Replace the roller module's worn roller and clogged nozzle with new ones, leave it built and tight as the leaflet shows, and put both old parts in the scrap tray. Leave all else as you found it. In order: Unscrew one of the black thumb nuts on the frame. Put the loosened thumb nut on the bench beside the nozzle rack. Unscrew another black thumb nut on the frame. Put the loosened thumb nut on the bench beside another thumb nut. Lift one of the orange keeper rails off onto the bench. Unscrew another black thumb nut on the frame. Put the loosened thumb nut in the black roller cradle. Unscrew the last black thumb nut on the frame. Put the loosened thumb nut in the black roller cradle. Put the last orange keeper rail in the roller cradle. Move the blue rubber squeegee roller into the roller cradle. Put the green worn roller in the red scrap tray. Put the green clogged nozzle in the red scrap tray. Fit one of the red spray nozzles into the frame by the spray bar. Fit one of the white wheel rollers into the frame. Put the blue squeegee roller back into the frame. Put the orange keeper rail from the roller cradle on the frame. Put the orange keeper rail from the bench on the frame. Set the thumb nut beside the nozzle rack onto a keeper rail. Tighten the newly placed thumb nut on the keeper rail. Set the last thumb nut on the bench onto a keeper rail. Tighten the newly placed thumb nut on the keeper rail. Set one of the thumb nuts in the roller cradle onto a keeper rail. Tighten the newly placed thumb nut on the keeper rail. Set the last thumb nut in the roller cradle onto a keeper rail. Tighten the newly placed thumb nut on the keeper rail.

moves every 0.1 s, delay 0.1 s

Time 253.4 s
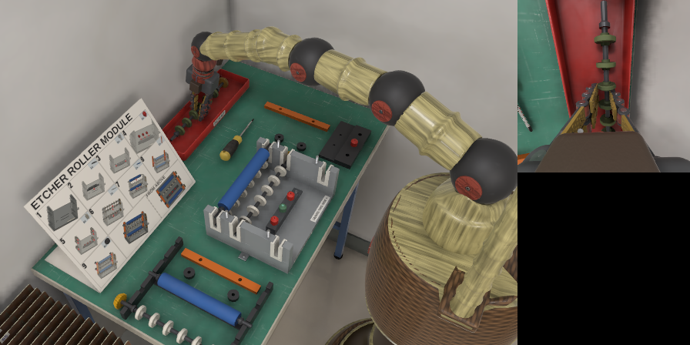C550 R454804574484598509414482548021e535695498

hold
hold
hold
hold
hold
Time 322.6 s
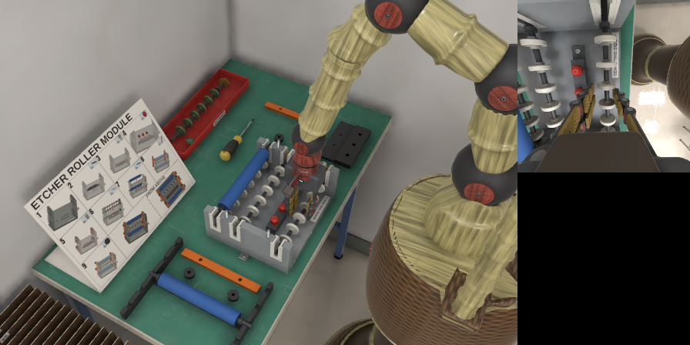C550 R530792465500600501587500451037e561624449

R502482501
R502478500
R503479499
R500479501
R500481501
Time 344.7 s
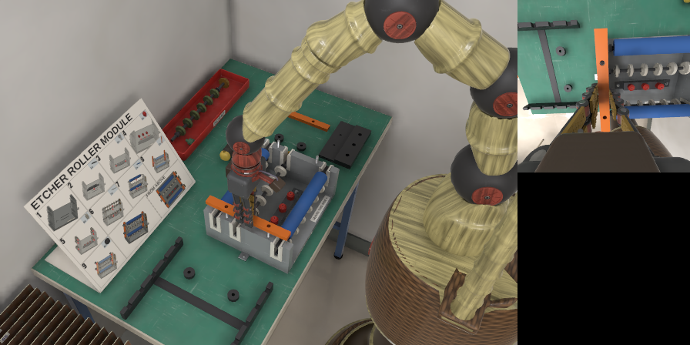C550 R496769445500600501549499587021e558616432

hold
R501499499
R501500499
R501501499
hold
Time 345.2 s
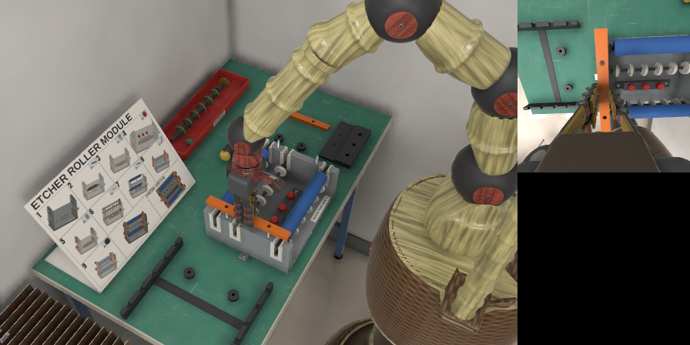C550 R496769445500600501549500587021e558616432

R502500500
R502501501
R502502501
R501501500
R501501500
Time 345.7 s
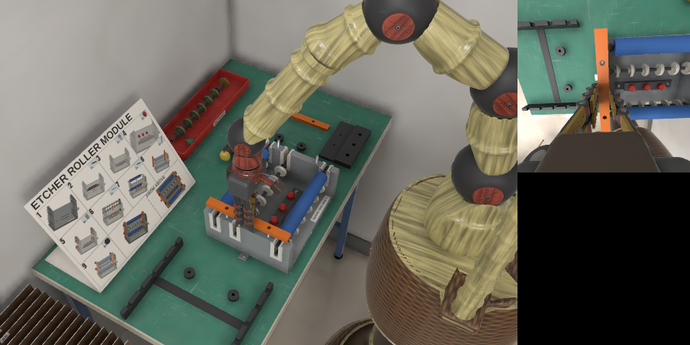C550 R496770445500600501549500587021e557617432

R501501500
hold
R502499500
hold
hold
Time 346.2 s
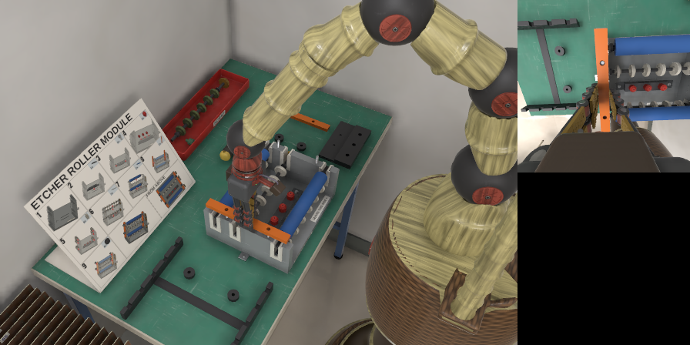C550 R496771445500600501549500587021e556617432

R501501501
R501505501
R501507500
R501506500
R502505500
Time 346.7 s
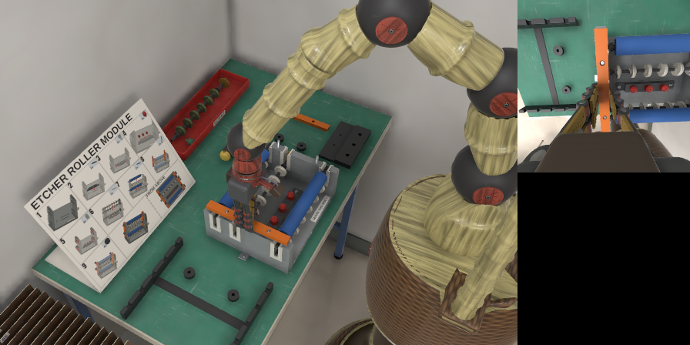C550 R496774445500600501549500587021e555619433

R502504500
R502503500
R501503500
hold
hold
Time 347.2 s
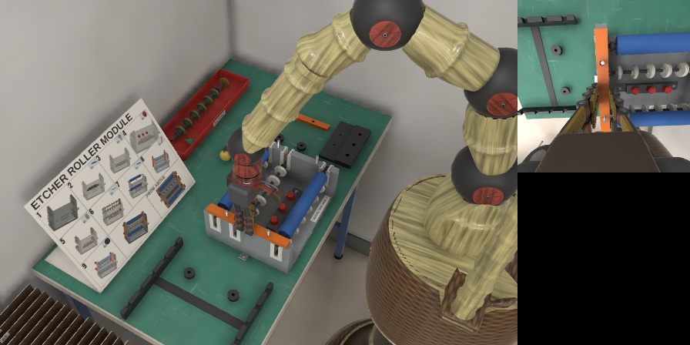C550 R496777445500600501549500587021e553621433

R502500500500500500521
R502499500
hold
hold
R502498501
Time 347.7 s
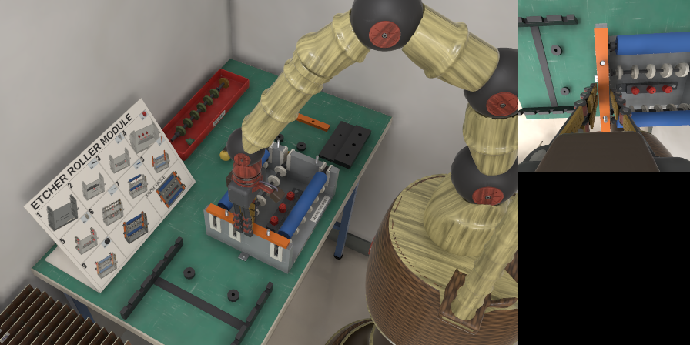C550 R496777444500600501549500587030e553621433

hold
hold
R501498500
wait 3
R502488500
R502477500
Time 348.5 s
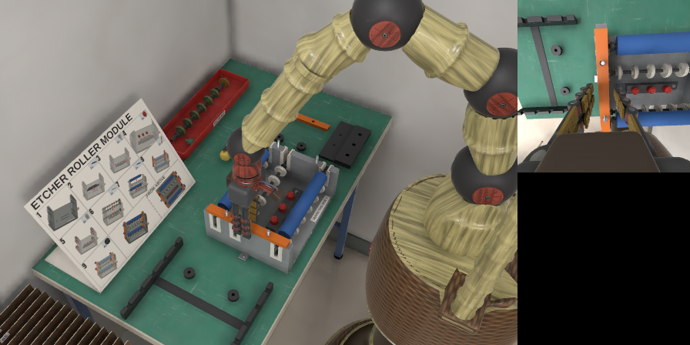C550 R496777445500600501549500587042e553621433

R502471500
R503474503
R507484518
R511494534
R513498541
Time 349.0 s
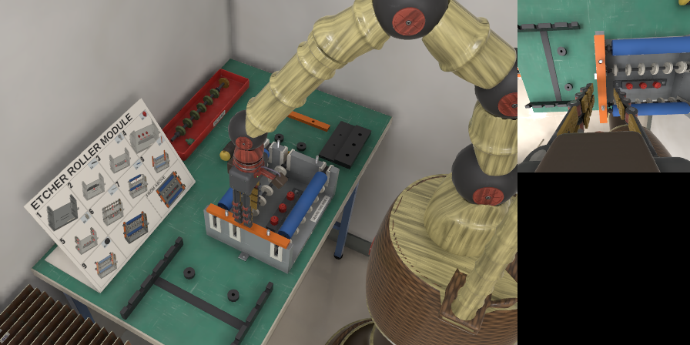C550 R497765447499600501549500587042e561614433

R514498542
R515498541
R515498540
R514498541
R514498541
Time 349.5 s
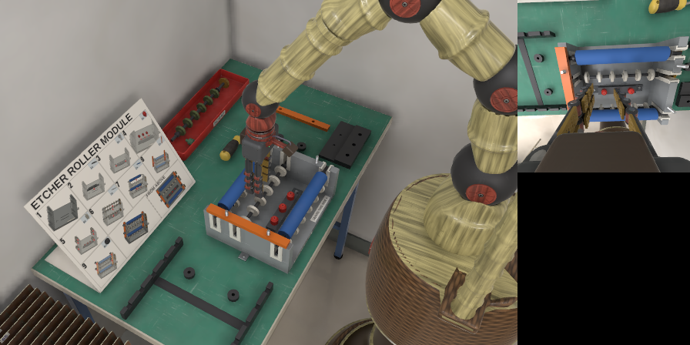C550 R504765470499600500549501587042e564614443

R514498541
R514498541
R514498541
R514498540
R514498540
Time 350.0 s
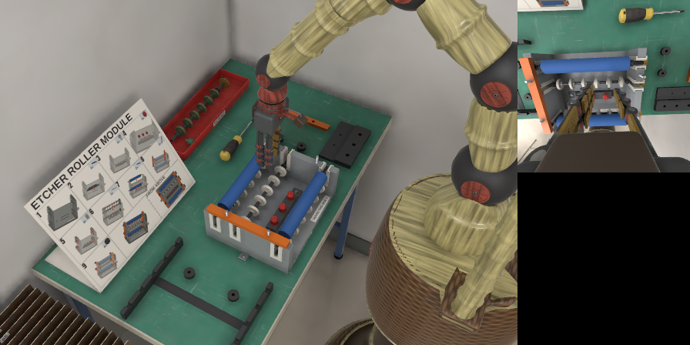C550 R511765492499600500549501587042e567616454

R514498541
R514497541
R514498540
R513497540
R513498539
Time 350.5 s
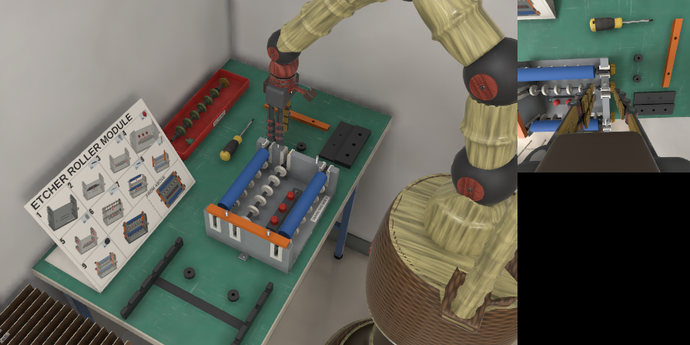C550 R518764514499600500549500587042e569618465

R514497539
R514500539
R512506538
R511514537
R510518536
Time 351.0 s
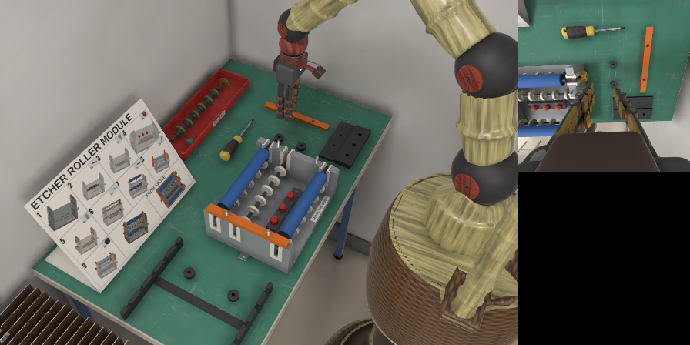C550 R525765536500600500549501587042e571624477

R509518535
R509518535
R509518535
R509518535
R508517534
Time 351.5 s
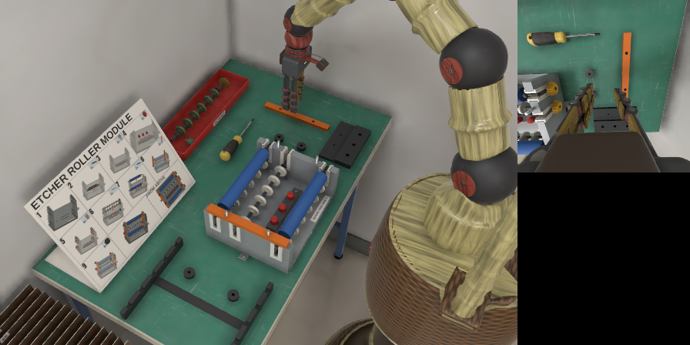C550 R529775555500600499549501587042e570636491

R509517534
R508518532
R505524519
R502530505
R500532498
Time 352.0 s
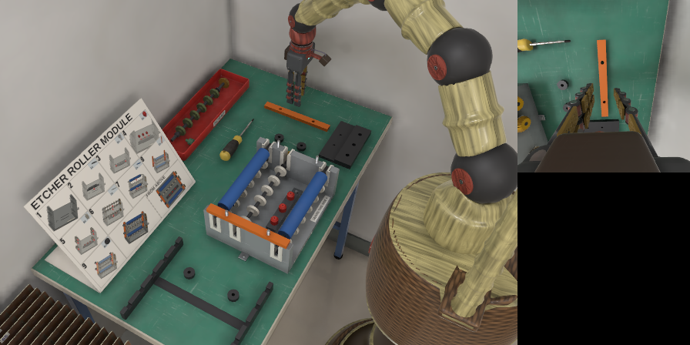C550 R534788574500600499549501587042e571650503

R499530497
R500523498
R501515499
R501510499
R500508498
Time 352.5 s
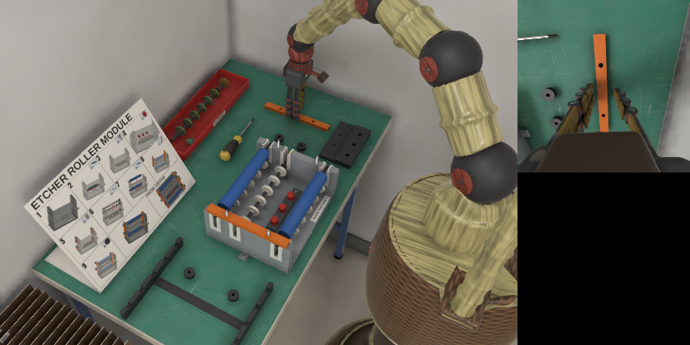C550 R534803574500600500549500587042e569660507

R500504498
hold
hold
hold
hold
hold
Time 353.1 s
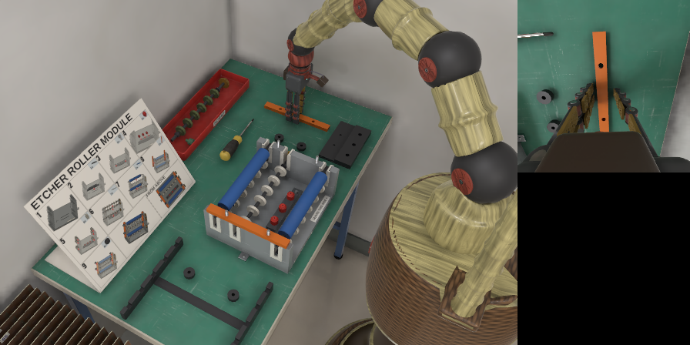C550 R534806574500600500549500587042e568662508

R500498498
R500498497
hold
hold
R500498499
hold
R500498499500500500469
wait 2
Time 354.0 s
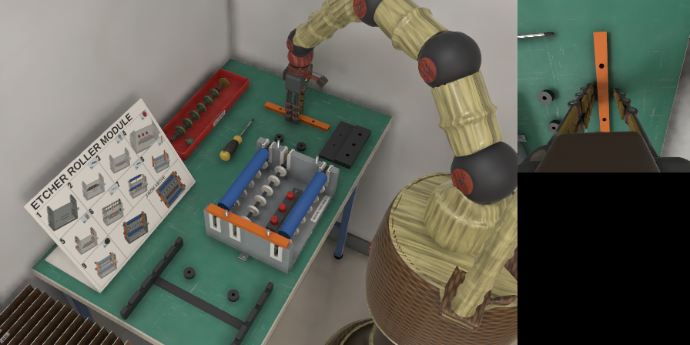C550 R533806574500600500549500587042e568662508

hold
hold
hold
hold
hold
hold
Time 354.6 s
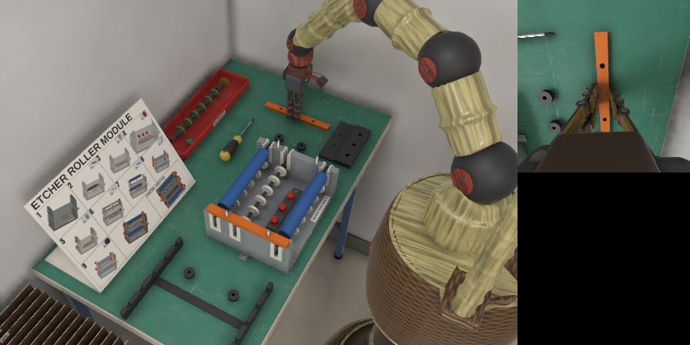C550 R533806574500600500549500587022e568662508

hold
hold
hold
hold
hold
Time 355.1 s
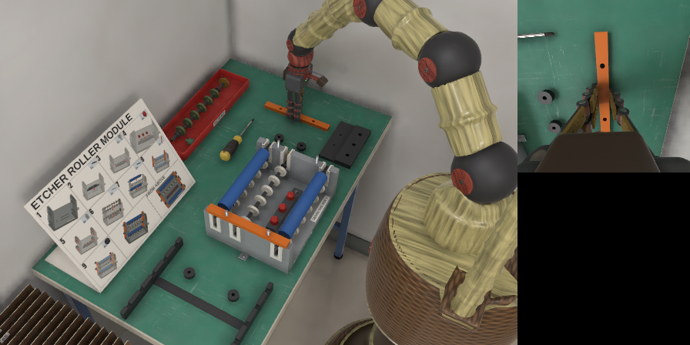C550 R533806574500600500549500587021e568662508

R501492498
R501485498
R501482499
R501482497
R500477488
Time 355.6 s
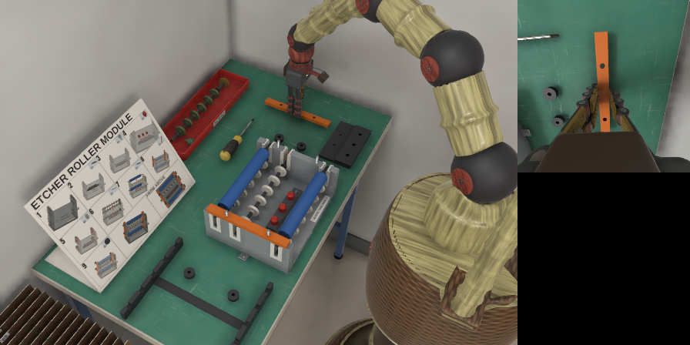C550 R534801574500600501549500587021e569659506

R499470479
R499467474
R499468472
R499469473
R499469474
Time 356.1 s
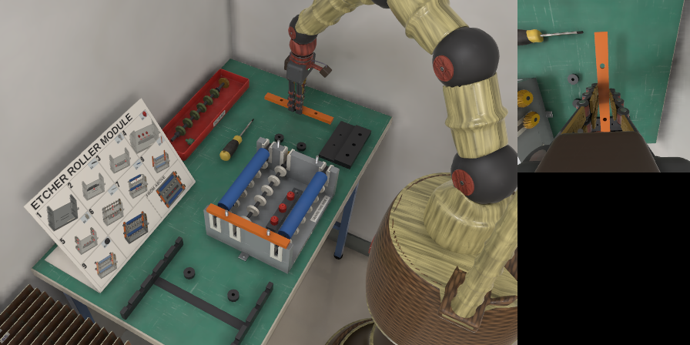C550 R533785562499600501549499587021e570644497

R498468474
R498469472
R499477468
R499485465
R498489464
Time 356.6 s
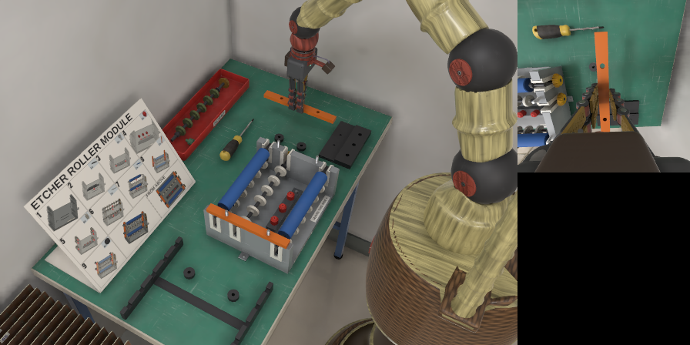C550 R532772547500600501549499587021e573629485

R498488464
R499489463
R499488464
R499488464
R499488464
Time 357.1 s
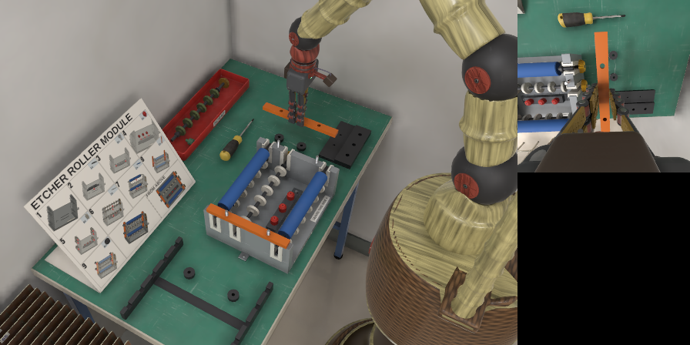C550 R531766528500600501549499587021e574621472

R498492465
R496496466
R496499467
R497500469
R499503480
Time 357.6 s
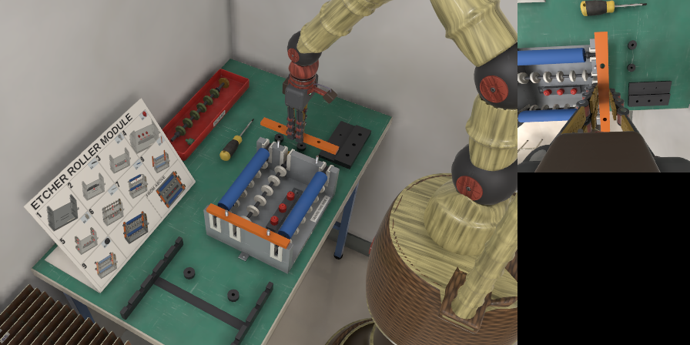C550 R530764511500600501549499587021e575615462

R501507493
R501508500
R501508501
R501504500
hold
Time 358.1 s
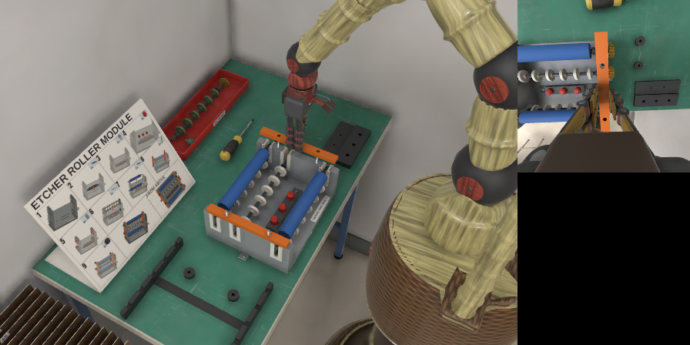C550 R529769506500600500549500587021e574616461

hold
hold
hold
hold
R500499500
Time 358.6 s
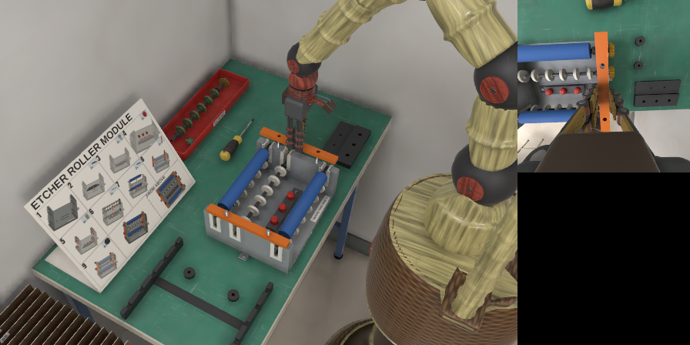C550 R529768506500600500549500587021e574616461

R501499500
R501499500
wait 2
R501499500
R501500500
R501501500
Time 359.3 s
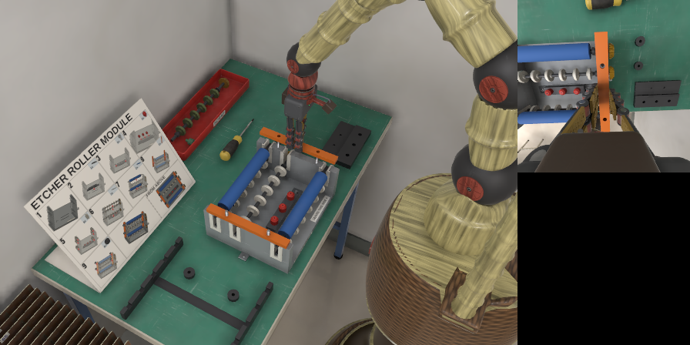C550 R529769507500600500549500587021e574616461

R501502500
R501502500
R501502499
R501502499
R501502499
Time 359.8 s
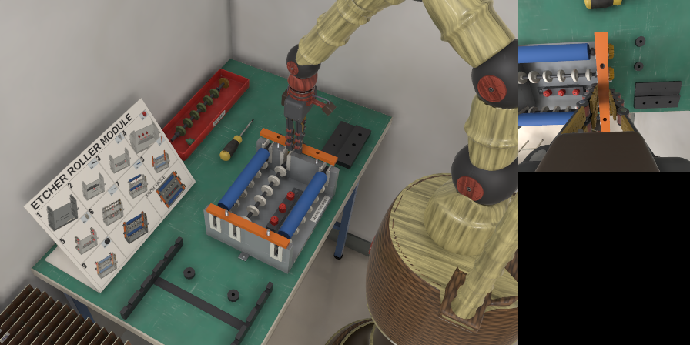C550 R529770507500600500549500587021e573617462

hold
hold
R502499499
hold
hold
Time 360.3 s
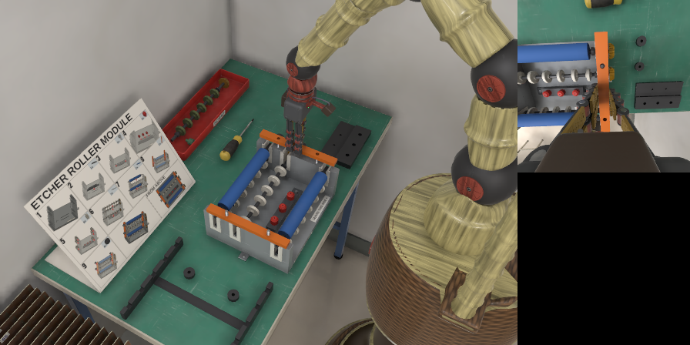C550 R529771507500600500549500587021e572618463

R501498500
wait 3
R501501500
R501505500
R501507500
R501506500
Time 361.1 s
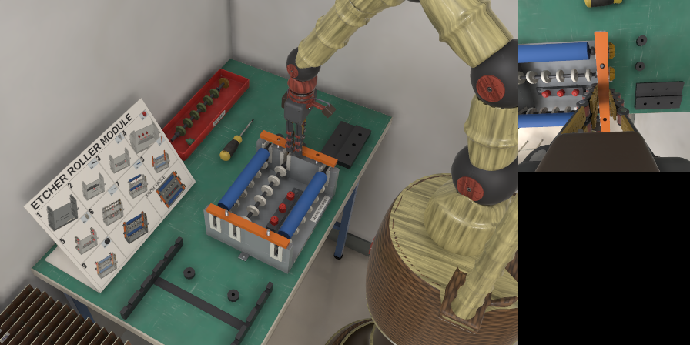C550 R529773507500600500549500587021e572619463

R501505500
R501504500
R501504500
R501504500
hold
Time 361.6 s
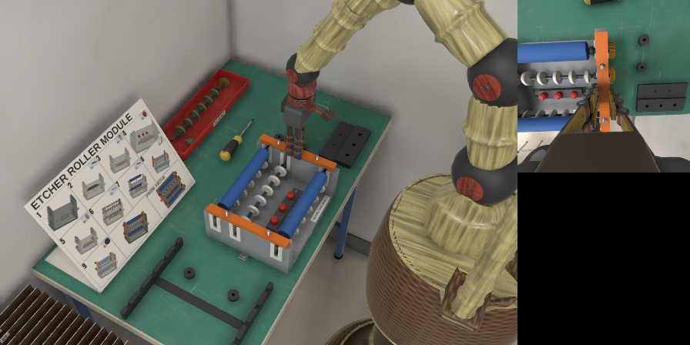C550 R529776507500600500549500587021e570621465

hold
R502499500500500501523
R502498500
hold
hold
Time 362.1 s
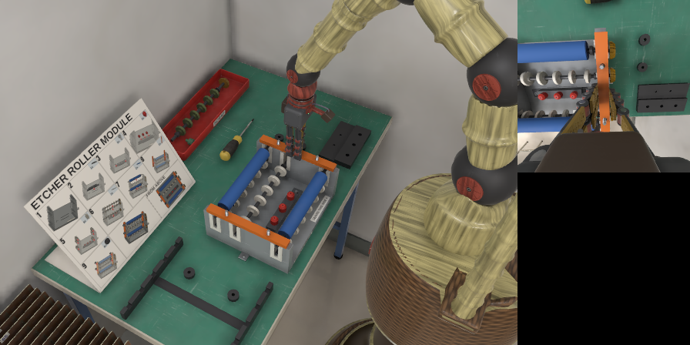C550 R529777507499600500549500587022e570621465

hold
hold
hold
hold
hold
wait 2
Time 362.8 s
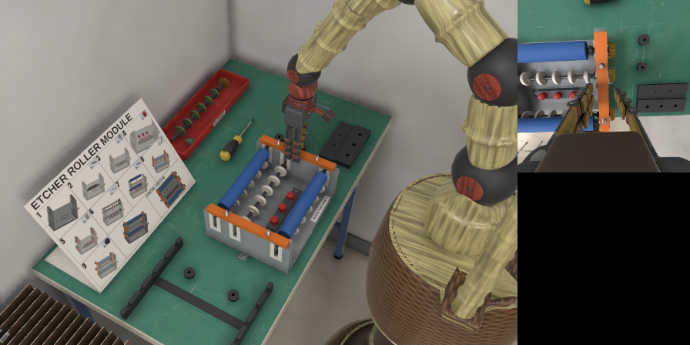C550 R529777507499600500549500587044e571621465

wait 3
R501489499
R501479499
R500474499
R501476500500499499500
R504485511500493499500
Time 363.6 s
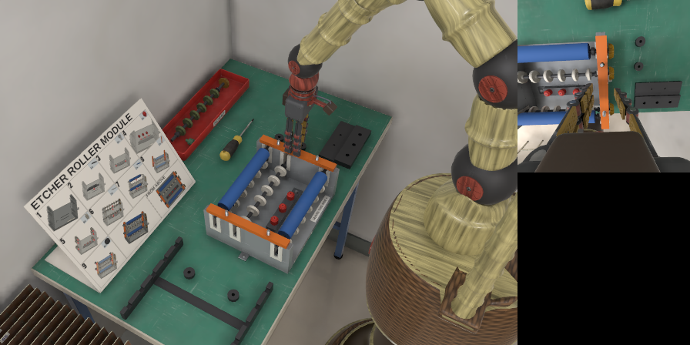C550 R529770507499600501549500587044e574617462

R506495522500487500500
R507501527500484500500
R507502527500484500500
R508501526500484500500
R508500525500484500500
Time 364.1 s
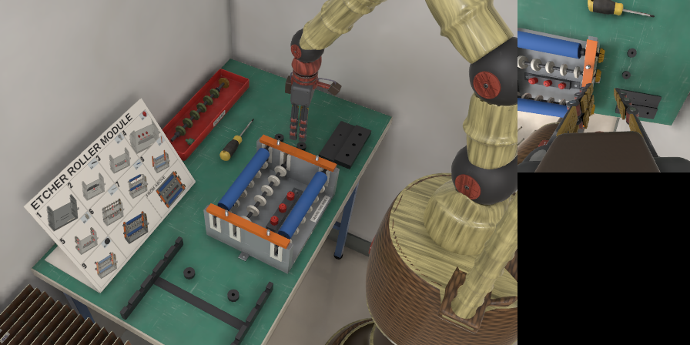C550 R532767519499600500526500597044e575618467

R507500525501483500500
R507501525501483500500
R506510519501484500500
R503520513501484500500
R502526509501483500500
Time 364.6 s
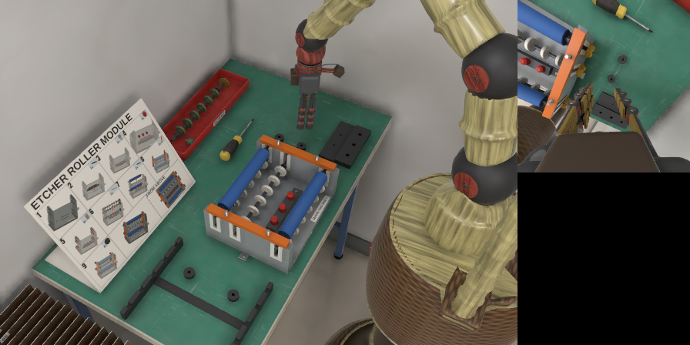C550 R535770532499600500497500600044e575622475

R502526510501483500500
R503525510501484500500
R502524509501484500500
R502522504501485500500
R501521500500486500500
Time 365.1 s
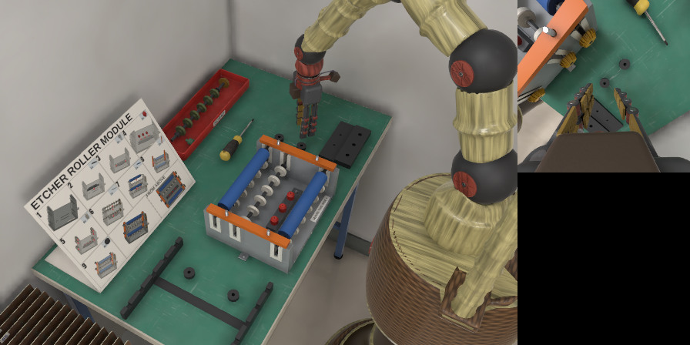C550 R536786538500600499464500593044e572632484

R501520498501486501500
R501520498501486501500
R501521498500486500500
R500520499500488500500
R500517499501493500500
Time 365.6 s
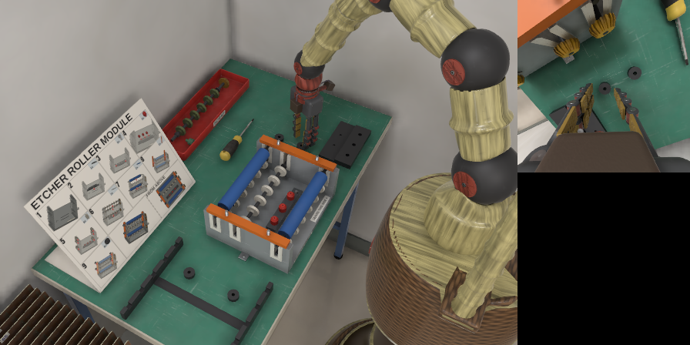C550 R536798538500600499440501580044e569641489

R501512499
R501509498
R501507499500500501500
R500504499
hold
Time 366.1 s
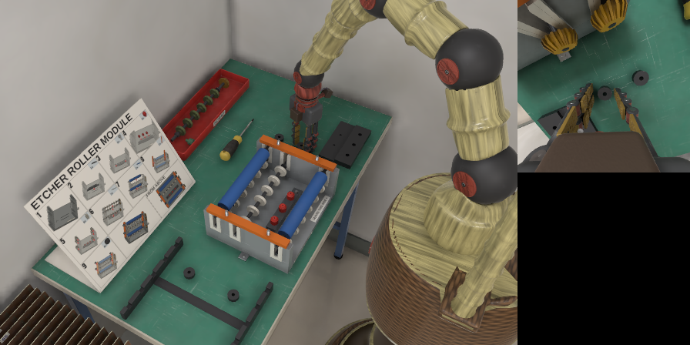C550 R536805538499600499437500578044e567646492

hold
hold
hold
hold
R501498499500500500474
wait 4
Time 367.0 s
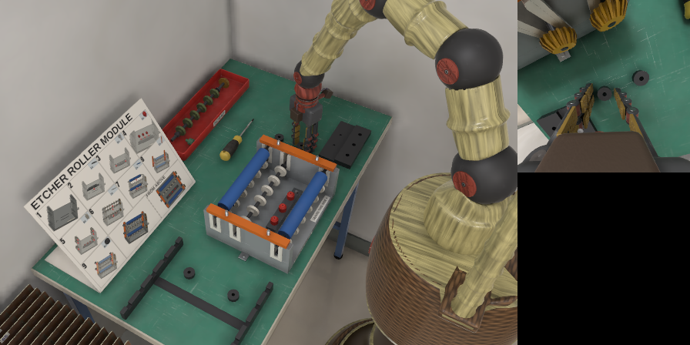C550 R536805538499600499437500578044e567647492

hold
hold
hold
hold
hold
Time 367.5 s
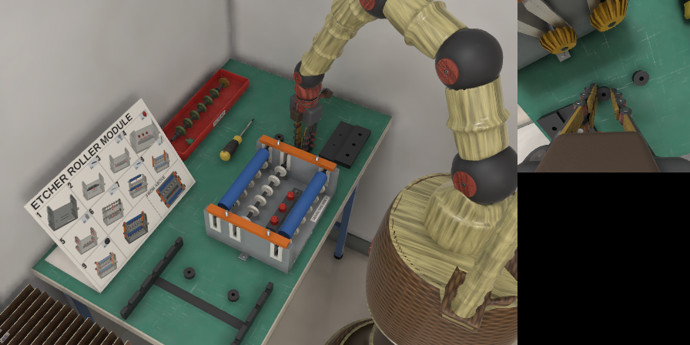C550 R536805538499600499437500578027e567647492

hold
hold
hold
hold
R500489499501496500500
R500479499501493500500
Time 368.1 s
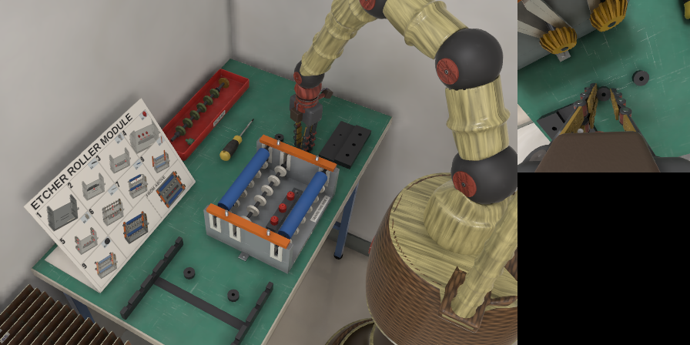C550 R536805538499600499437500577027e567647492

R501474499500492500500
R501475498499492500500
R501472496500488500500
R501467494500484499500
R502464492500483499500
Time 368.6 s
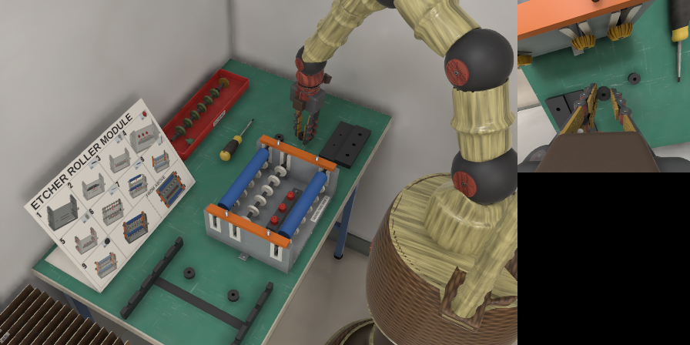C550 R536791538499600500423499564027e570638487

R501463491500483500500
R501464491499483500500
R501464492499483500500
R500465492499483500500
R501467490500483500500
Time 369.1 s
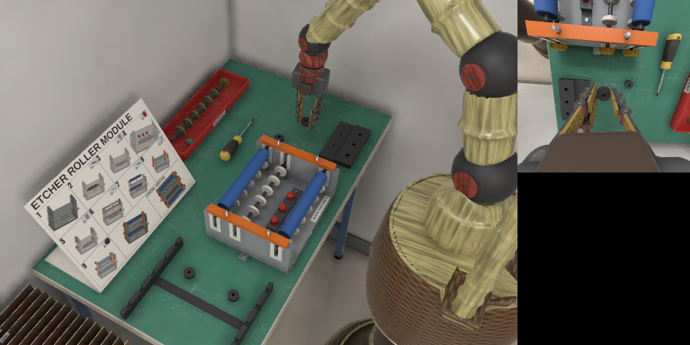C550 R537772534499600500407499536027e575624478

R502475483500483499500
R504484476500484499500
R504489474500484500500
R504490474499484500500
R504490474499484500500
